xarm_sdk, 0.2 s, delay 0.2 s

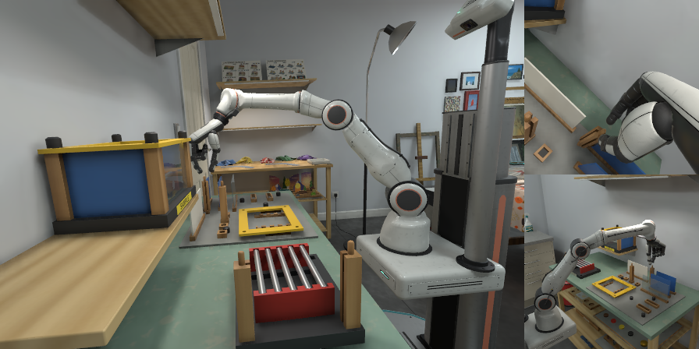R 751 -211 195, -1 0 -100, 97 22 -1, 10, tips 21 44 176, 22 89 178, 9 62 106, -14 57 94, -30 55 85. Base. Camera 599 813 342, -7 -98 -18, -100 8 -5
arm.set_servo_cartesian([750.9, -210.7, 195.5, -179.4, -0.4, 102.9])
arm.set_gripper_position(60)
arm.move_thumb(21.2, 44.3, 176.4)
arm.move_index(22.0, 88.7, 178.3)
arm.move_middle(9.1, 61.8, 105.6)
arm.move_ring(-14.0, 56.7, 94.0)
arm.move_little(-30.4, 55.5, 84.8)
base.move(0.0, 0.0, 0.0)

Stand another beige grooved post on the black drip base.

arm.set_servo_cartesian([755.4, -216.3, 189.8, -180.0, -0.2, 102.8])
arm.set_gripper_position(62)
arm.move_thumb(21.1, 44.8, 176.4)
arm.move_index(22.0, 88.3, 178.2)
arm.move_middle(9.1, 61.9, 105.8)
arm.move_ring(-14.1, 56.7, 94.2)
arm.move_little(-30.2, 55.5, 84.8)
base.move(-0.1, 0.0, 0.0)
